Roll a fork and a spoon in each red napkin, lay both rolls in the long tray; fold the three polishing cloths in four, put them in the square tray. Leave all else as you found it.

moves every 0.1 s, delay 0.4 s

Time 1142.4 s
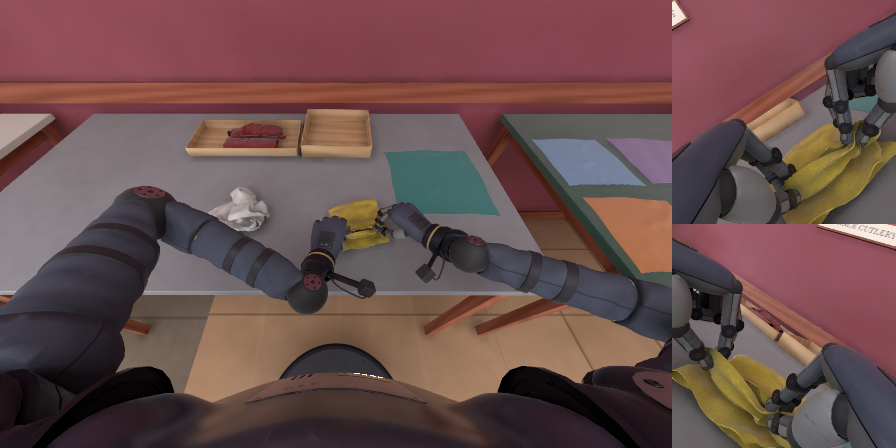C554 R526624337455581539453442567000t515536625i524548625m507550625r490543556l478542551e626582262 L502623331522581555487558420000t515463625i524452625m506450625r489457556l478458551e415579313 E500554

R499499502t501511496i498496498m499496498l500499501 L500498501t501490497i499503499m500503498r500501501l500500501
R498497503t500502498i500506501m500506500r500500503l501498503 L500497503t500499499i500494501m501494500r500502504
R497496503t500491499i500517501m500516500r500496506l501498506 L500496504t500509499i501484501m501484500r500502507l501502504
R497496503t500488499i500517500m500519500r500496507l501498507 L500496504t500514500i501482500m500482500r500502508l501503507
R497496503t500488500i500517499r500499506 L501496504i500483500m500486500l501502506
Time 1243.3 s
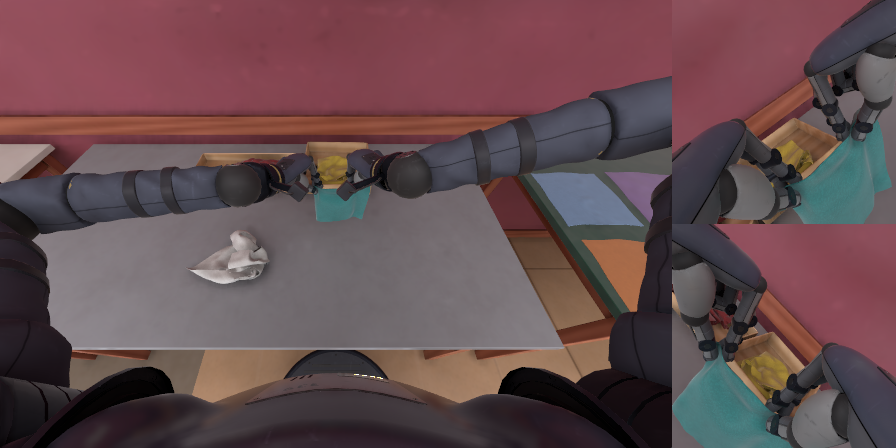C554 R508601354488595527464470588001t515534626i524548625m507551627r490543556l478541551e595527305 L485602354534591525467537413000t514464626i524449626m506448626r490457556l478458551e383559296 E500554

L500500500
hold
hold
hold
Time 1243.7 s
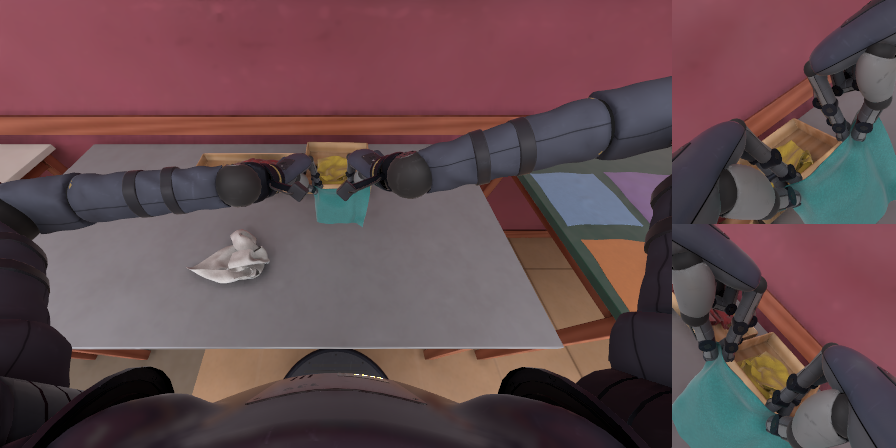C554 R508601354488595527464470588001t515534626i524548625m507551627r490543556l478541551e595528305 L485602354534591525467537413000t514464626i524449626m506448626r490457556l478458551e383560297 E500554

R500500500
hold
hold
hold
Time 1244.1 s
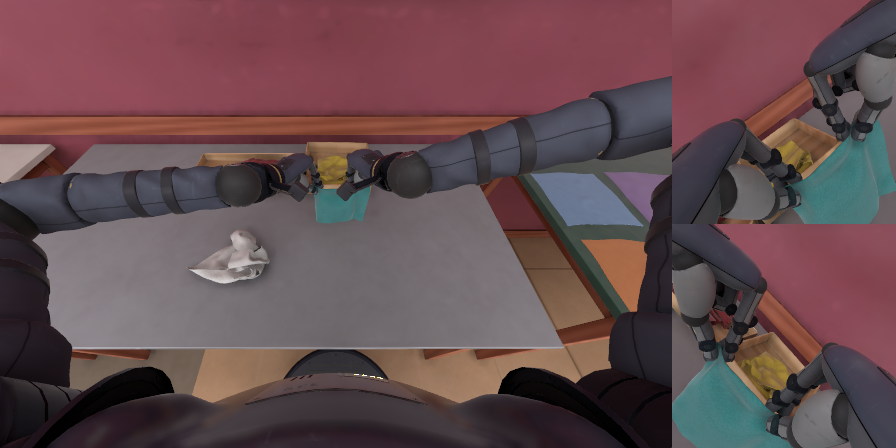C554 R508601354488595527464470588001t515534626i524548625m507551627r490543556l478541551e595528305 L485602354534591526467537413000t514464626i524449626m506448626r490457556l478458551e383560297 E500554

hold
hold
hold
hold
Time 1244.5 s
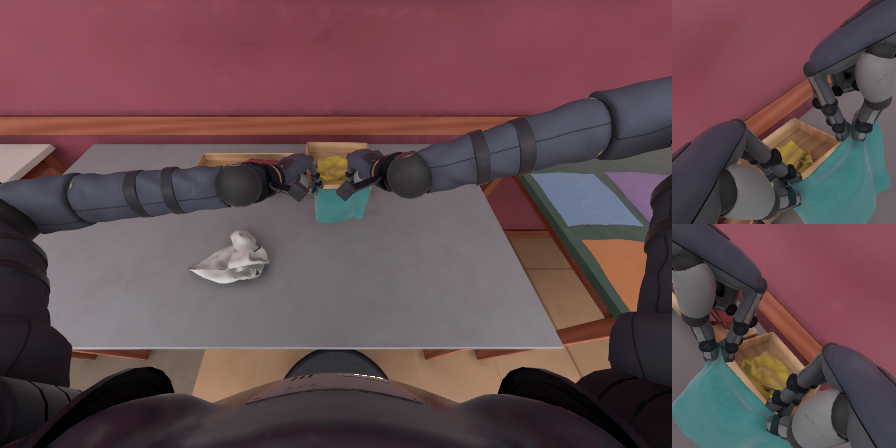C554 R508601354488595527464470588001t515534626i524548625m507551627r490543556l478541551e595528305 L485602354534591525467537413000t514464626i524449626m506448626r490457556l478458551e383560297 E500554

hold
hold
hold
hold
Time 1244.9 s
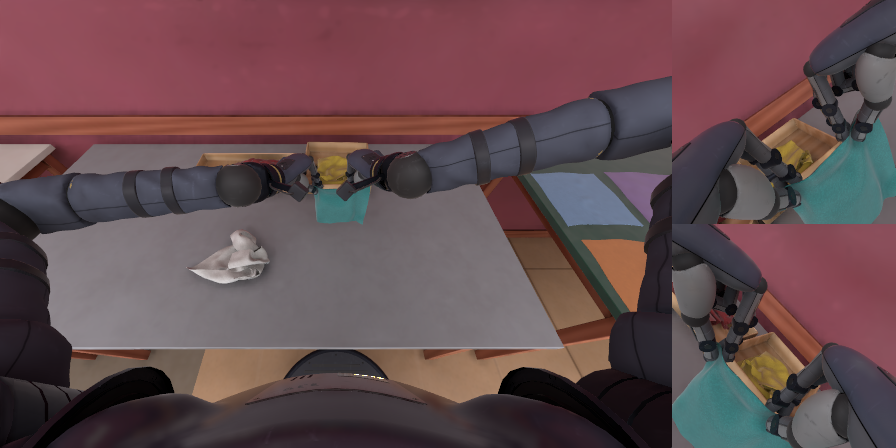C554 R508601354488595527464470588001t515534626i524548625m507551627r490543556l478541551e595528305 L485602354534591525467537413000t514464626i524449626m506448626r490457556l478458551e383560297 E500554

hold
hold
hold
hold
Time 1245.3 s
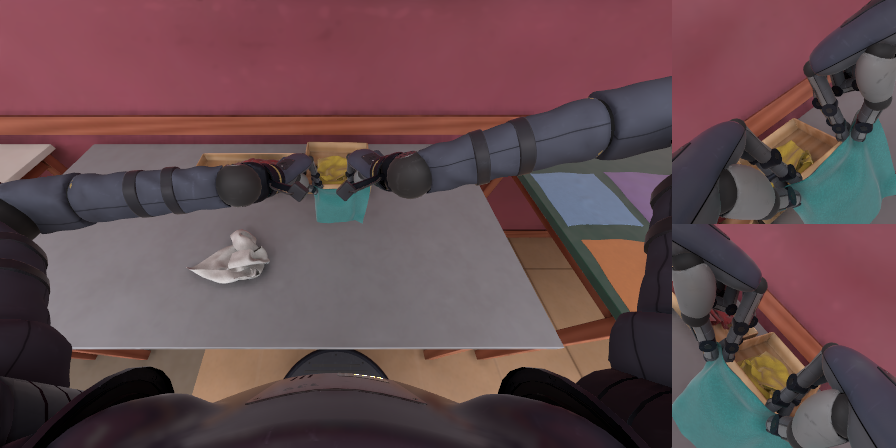C554 R508601354488595527463470588001t515534626i524548625m507551627r490543556l478541551e595528305 L485602354534591525467537413000t514464626i524449626m506448626r490457556l478458551e383560297 E500554

hold
R500499500 L500499500
Re501501498 Le499502500
Re501502496 Le499504500
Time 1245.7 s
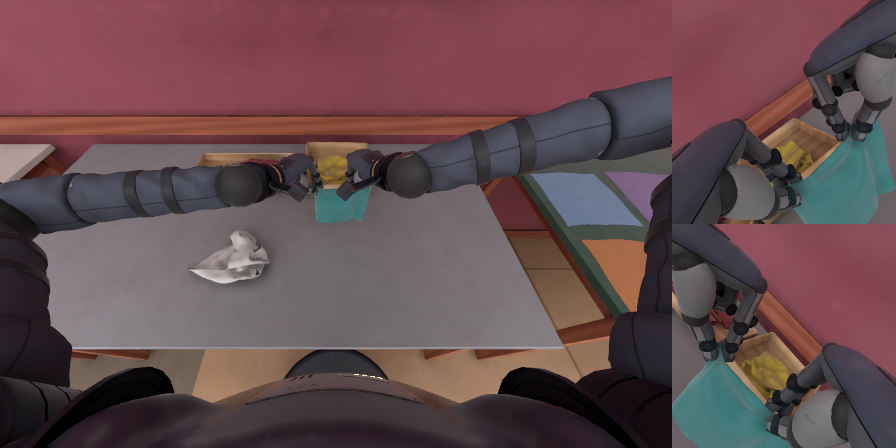C554 R508601354488595527463470588001t515534626i524548625m507551627r490543556l478541551e595528305 L485602354534591525467537413000t514464626i524449626m506448626r490457556l478458551e383560297 E500554

Re501503495 Le499505500
Re502503494 Le499505500
Re502504493 Le499506500
Re502505493 Le499507500
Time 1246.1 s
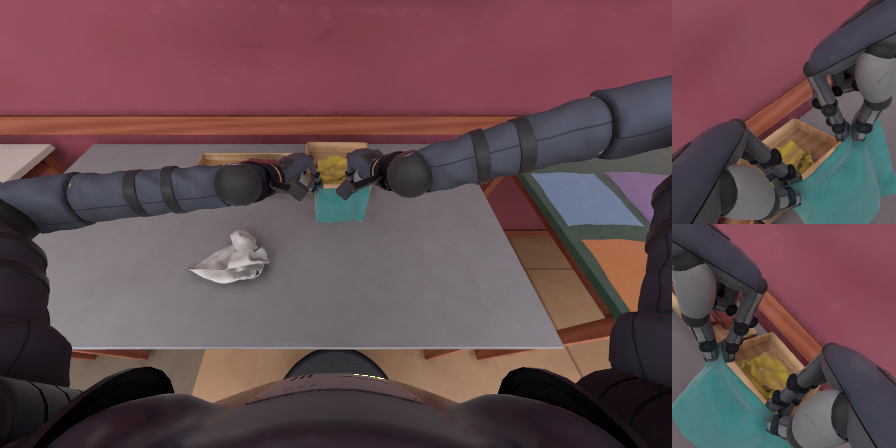C554 R508600354488595527464470588001t515534626i524548625m507551627r490543556l478541551e595527305 L485601354534591526467537413000t514464626i524449626m506448626r490457556l478458551e383559297 E500554

Re502505493 Le499507499
Re501506492 Le499507499
Re501507491 Le499508499
Re501506492 Le500508499
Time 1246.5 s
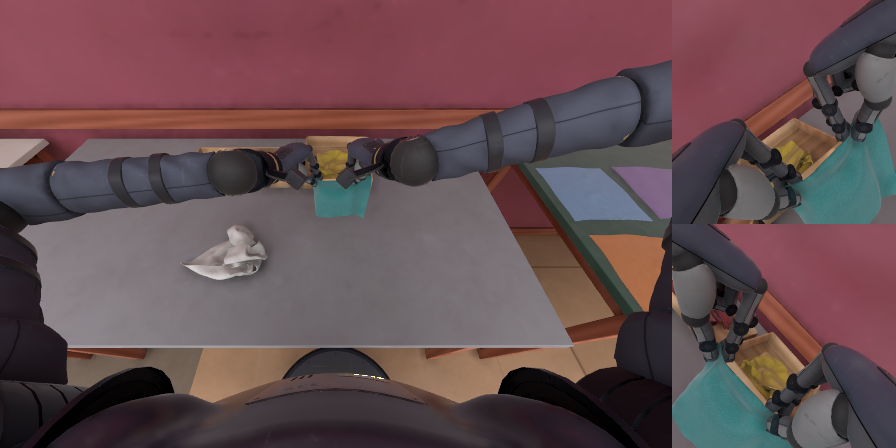C554 R508593354488595527464470588001t515534626i524548625m507551627r490543556l478541551e595522303 L485594354534591526467537413000t514464626i524449626m506448626r490457556l478458551e382555297 E500554

Re501505493 Le500507499
Re501505494 Le500506499
Re501505496 Le500505499
R501501500
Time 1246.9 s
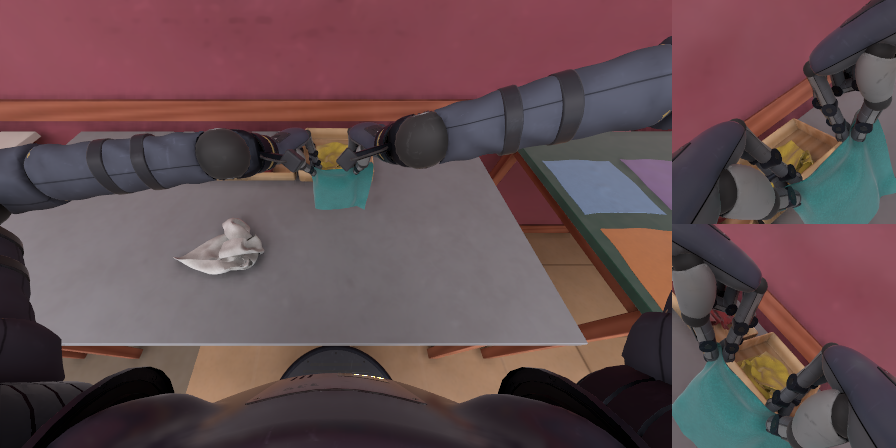C554 R508584354488595527464470588001t515534626i524548625m507551627r490543556l478541551e596516299 L485586354534591525467537413000t514464626i524449626m506448626r490457556l478458551e382549297 E500554

Re500501498 L500501500e500502500
hold
R500500500
hold
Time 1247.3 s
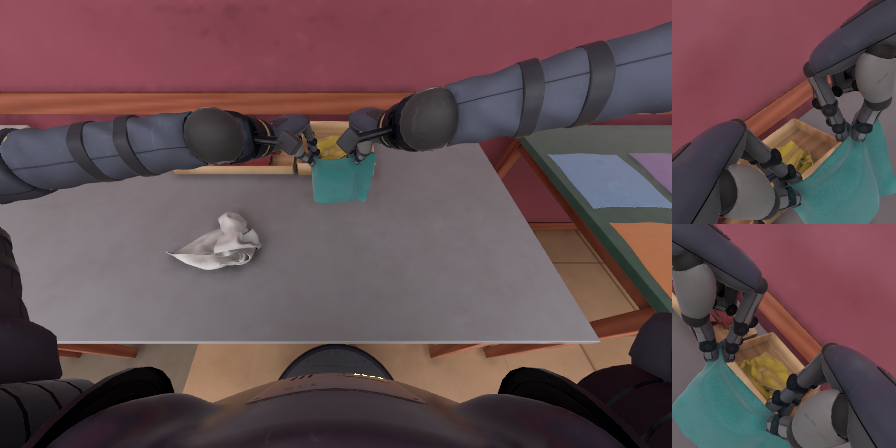C554 R508578354488595527463470588001t515534626i524548625m507551627r490543556l478541551e596512297 L485579354534591525467537413000t514464626i524449626m506448626r490457556l478458551e382546297 E500554

hold
hold
R500500501 L499500501
R499499508502500500500 L499499508502500500500
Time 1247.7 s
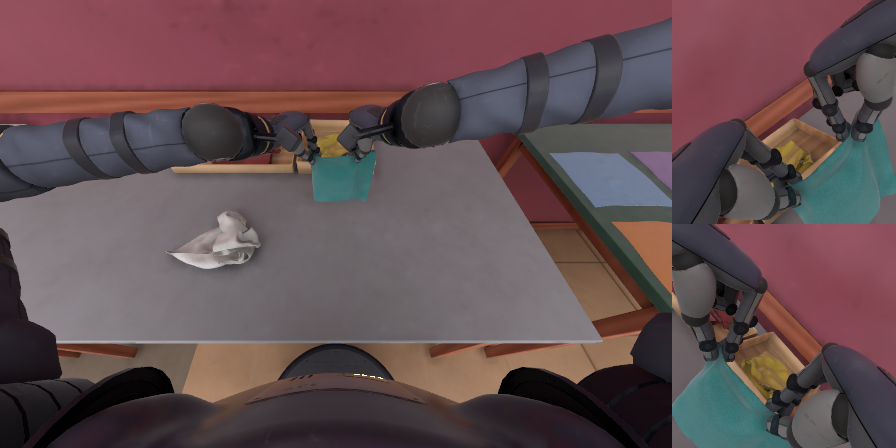C554 R508577354488595527464470588001t515534626i524548625m507551627r490543556l478541551e596511296 L485578354534591525467537413000t514464626i524449626m506448626r490457556l478458551e382545297 E500554

R499499517503500500500 L498498517503500500500
R498498526504500500500 L497498526504500500500
R498497533506499500500 L497497532506500500500
R498497534506499500500e492506509 L496496535507500500500
R497497534506500500500e490506510 L496496535506500499500
R498497534507500500500e490509511 L496497534506500499500
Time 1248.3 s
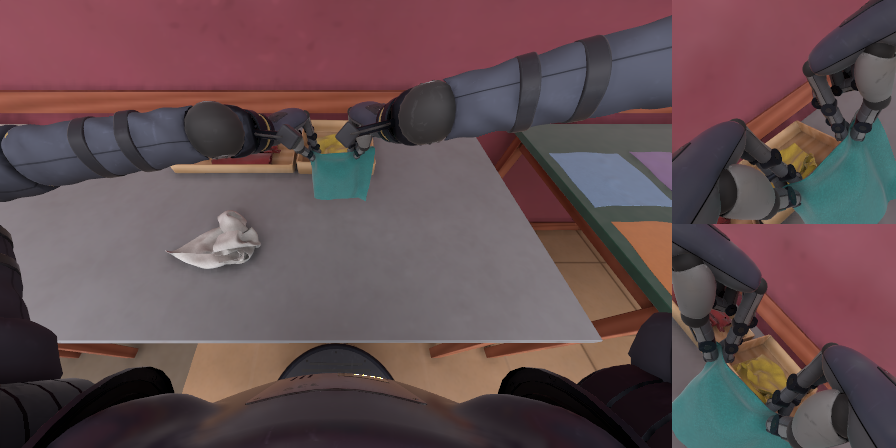C554 R508577358488595530464468587001t515534626i524548625m507551627r490543556l478541551e595512298 L484578358534590528467539414000t514464626i524449626m506448626r490457556l478458551e383546298 E500554

R498497534507500500500e491510510 L496497534507499500500
R499499535506500501500e490510510 L498498534506499500500e510501509
R499499535506500501500 L498499535506500500500e511501509
R500499534506500500500 L498499535506500500500e514503511
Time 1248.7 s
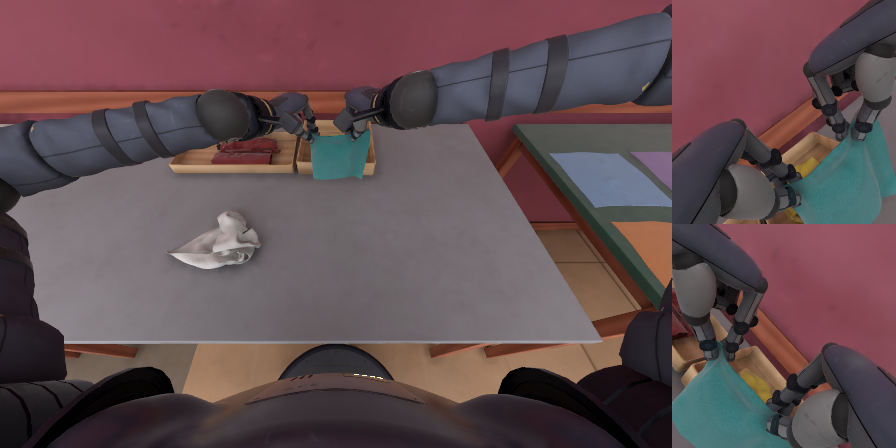C554 R507575373488592537463461584001t515534626i524548625m507551627r490543556l478541551e591515302 L483577373534587535467546417000t514464626i524449626m506448626r490457556l478458551e386547300 E500554

R500500534505500500500 L499500535505500500500
R500500535505500500500 L499499535505500500500
R500500535505500500500 L499500535506500500500
R500500535506500500500 L499500534506500500500
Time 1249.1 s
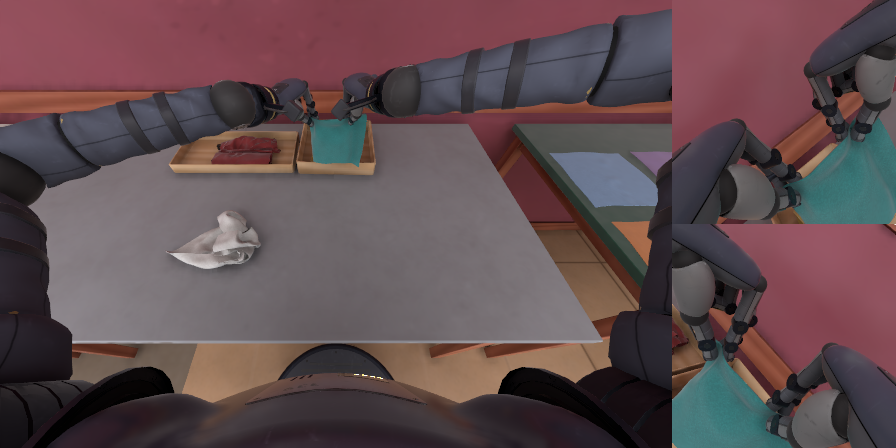C554 R506574389488588545463453580001t515534626i524548625m507551627r490543556l478541551e586519306 L482576388534584543467553422000t515464626i524449626m506448626r490457556l478458551e390548304 E500554

R500500535506500500500e484514510 L498500534505500499500
R500500534505500500500e481513510 L498500535505499499500
R500501534505500501500e480516510 L499502535505499500500
R500503535505500501500 L499503535505500500500
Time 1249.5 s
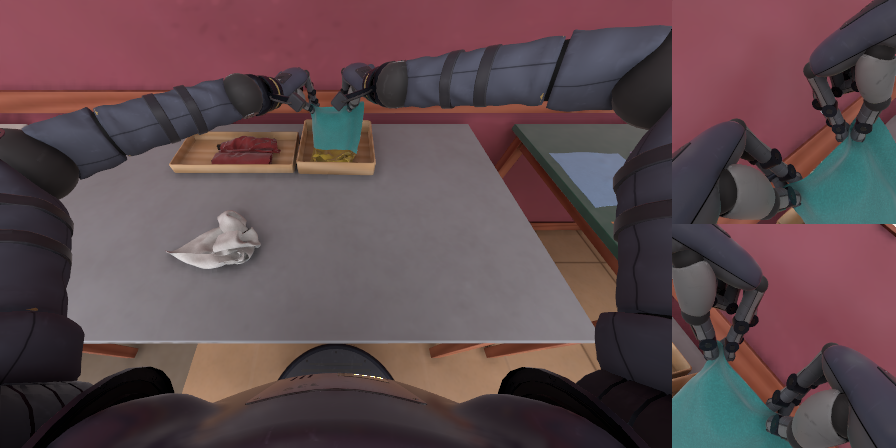C554 R506574404488585551463448577001t515534626i524548625m507551627r490543556l478541551e580525311 L482576404534580549467559426000t514464626i524449626m506448626r490457556l478458551e398550309 E500554

R501504536505500500500 L500504535504500500500
R501505535504500500500 L499506535504500500500
R501506533504500500500 L498504534504499500500
R500504526 L499500527504499500500e546500508
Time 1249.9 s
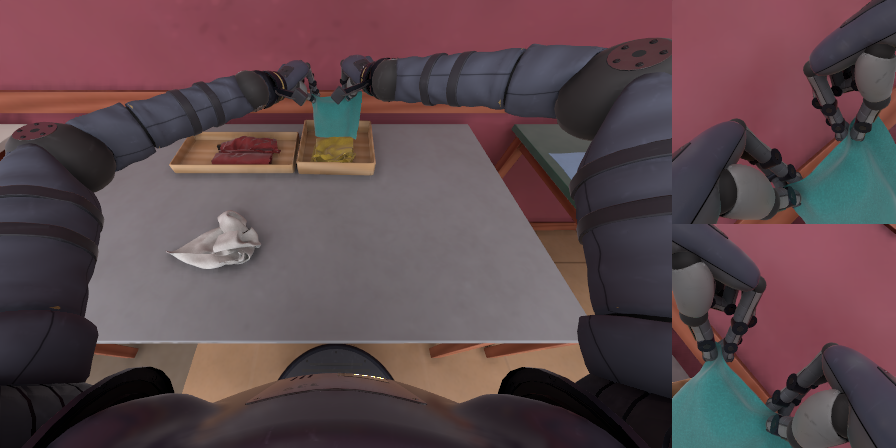C554 R505575420488581558463443573001t515534626i524548625m507551627r490543556l478541551e572531316 L482576420534577554468564430000t514464626i524449626m506448626r490457556l478458551e408550314 E500554

R500501517502501500500 L500498517e532509505
R499496508 L499500508501500500500
R500498502502500500500 L499498502501500500500
L500499500
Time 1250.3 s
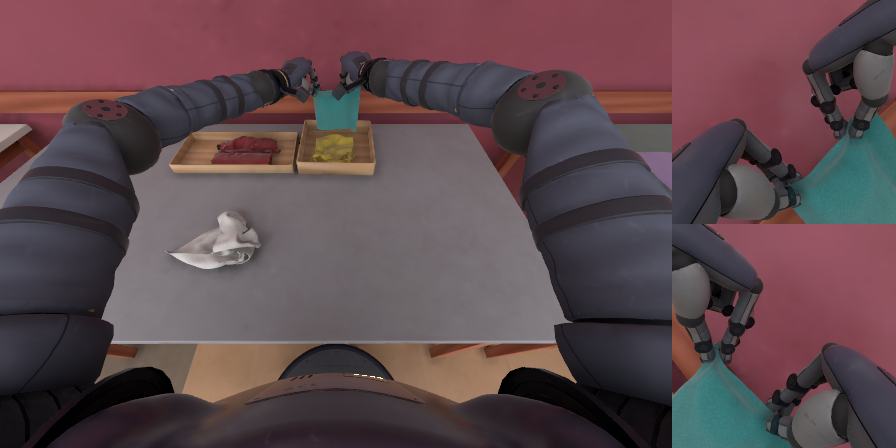C554 R505577435488578562462439569001t515534626i524549625m507551627r490543556l478541551e558539320 L482579435534574558468567434000t515464626i524449626m506448626r490457556l478458551e426545320 E500554

hold
R500499501
hold
hold
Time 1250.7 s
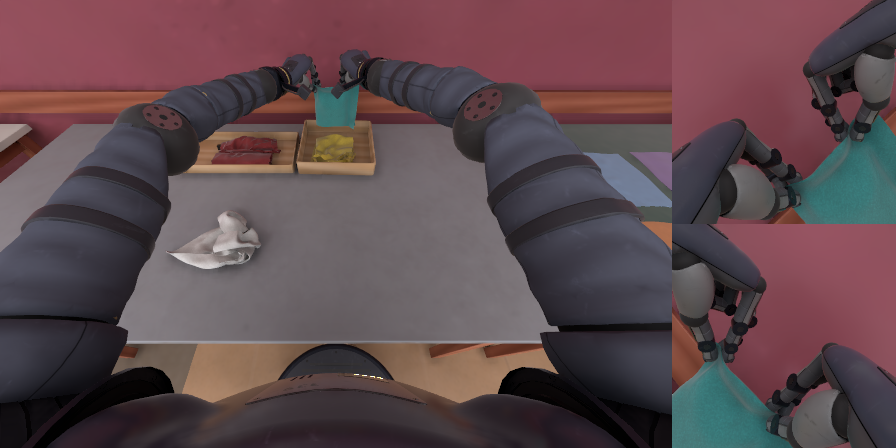C554 R505577440488576564463437568001t515534626i524549625m507551627r490543556l478541551e550542320 L482579440535572560468569435000t514464626i524449626m506448626r490457556l478458551e436548321 E500554

hold
hold
hold
hold
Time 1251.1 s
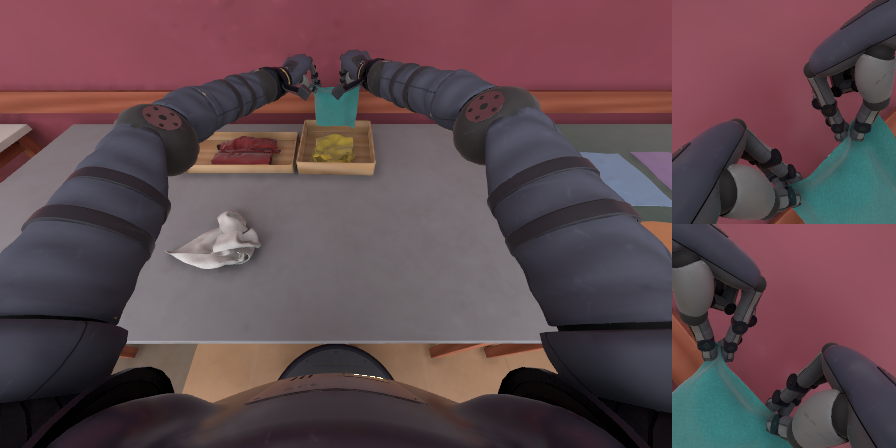C554 R505577440488576564463437568001t515534626i524549625m507551627r490543556l478541551e549543320 L482579440534572560468569436000t514464626i524449626m506448626r490457556l478458551e436548321 E500554

hold
hold
hold
hold
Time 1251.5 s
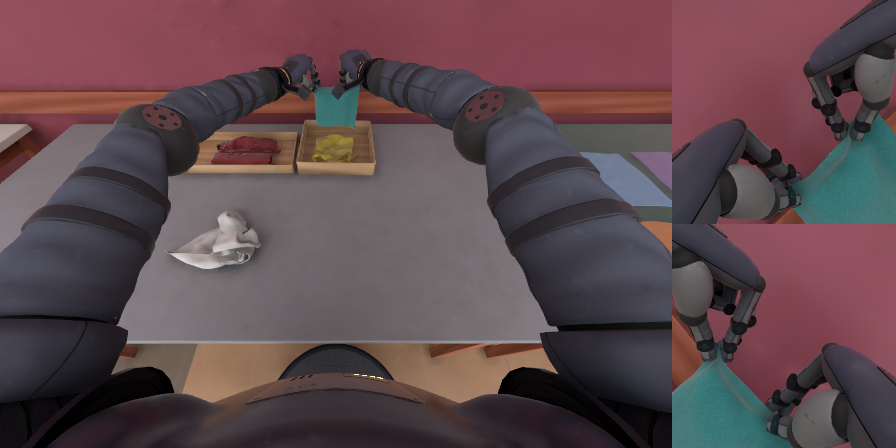C554 R505577440488576564463437568001t515534626i524549625m507551627r490543556l478541551e549543320 L482579440534572560468569435000t514464626i524449626m506448626r490457556l478458551e435548321 E500554

hold
hold
hold
hold
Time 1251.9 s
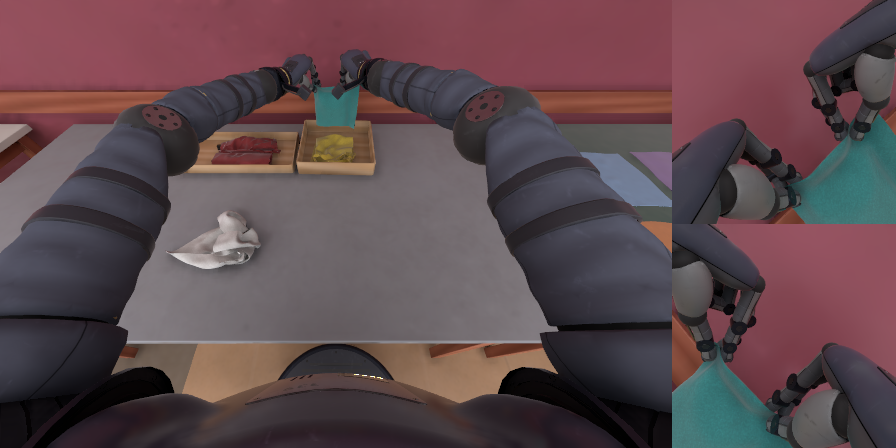C554 R505577440488576564463437568001t515534626i524549625m507551627r490543556l478541551e549543320 L482579440534572560468569435000t514464626i524449626m506448626r490457556l478458551e435548321 E500554

hold
hold
hold
hold
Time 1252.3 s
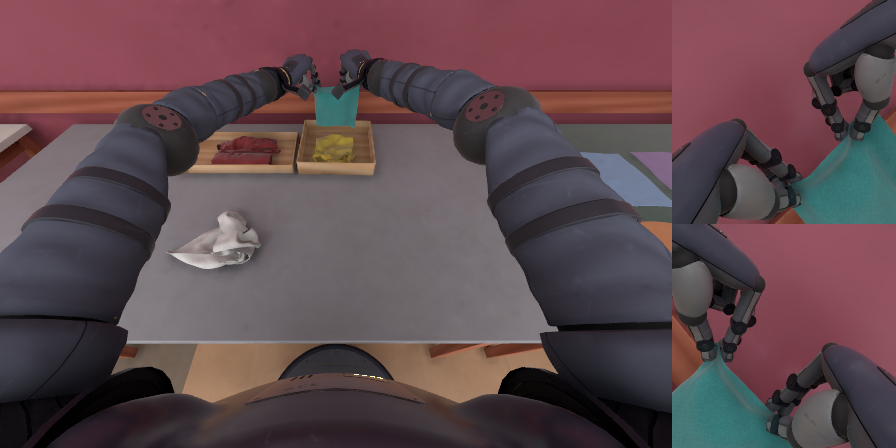C554 R505577440488576564463437568001t515534626i524549625m507551627r490543556l478541551e549543320 L482579440534572560468569435000t514464626i524449626m506448626r490457556l478458551e435548321 E500554

hold
hold
hold
R500506497499500500500 L499504498
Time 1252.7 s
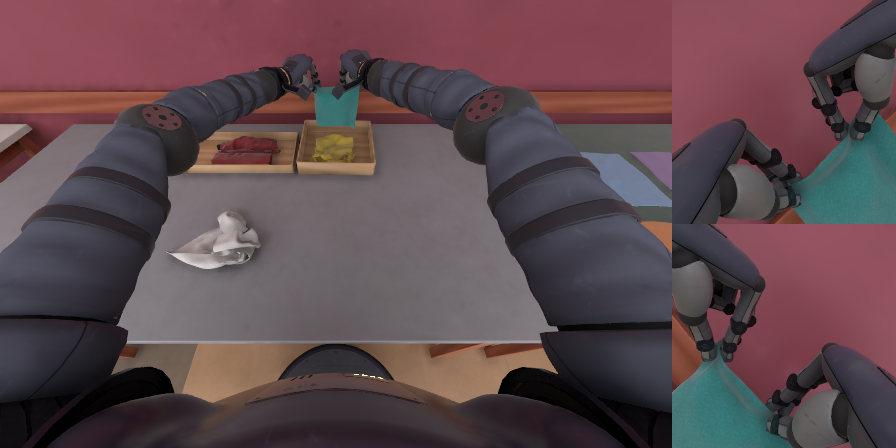C554 R505577440488576564463437568001t515534626i524549625m507551627r490543556l478541551e549543320 L482579440534572560468569435000t514464626i524449626m506448626r490457556l478458551e435548321 E500554

R500509495 L499508495
R500512493 L500512493
R501513492 L500513491
R501514491 L500514490
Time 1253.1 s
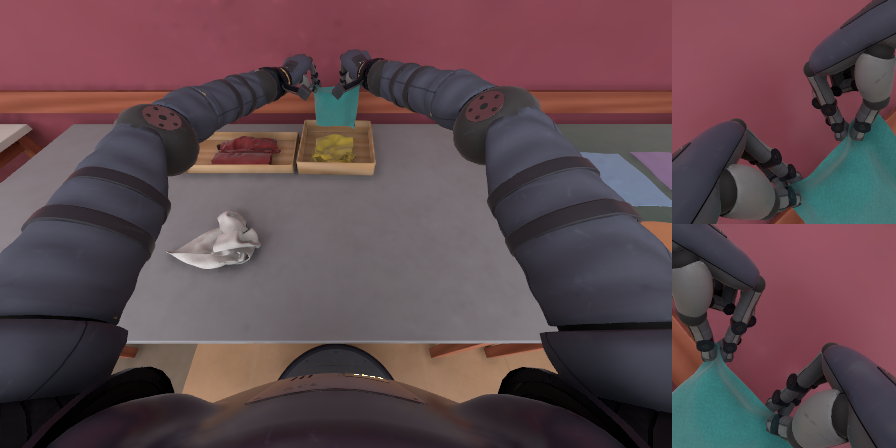C554 R505577440488576564463437568001t515534626i524549625m507551627r490543556l478541551e549543320 L482579440534572560468569435000t514464626i524449626m506448626r490457556l478458551e435548321 E500554

R501514490 L500513490
R501514490 L500513489
R500514490 L500513489499500500500
R500514490 L499514489
